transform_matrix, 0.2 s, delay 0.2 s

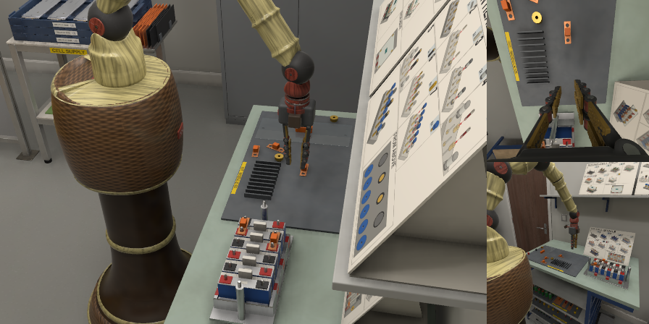R 591 -207 153, -1 -1 -100, 100 -6 -1, 28. Base. Camera 707 -1544 1136, -16 79 -59, 99 16 -4
matrix: 0.065 0.998 -0.007 0.591 0.998 -0.065 -0.009 -0.207 -0.009 -0.006 -1.000 0.153; gripper: 0.028
base: 0.000 0.000 0.000

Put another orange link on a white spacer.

matrix: 0.064 0.998 -0.002 0.603 0.998 -0.064 -0.004 -0.091 -0.004 -0.002 -1.000 0.126
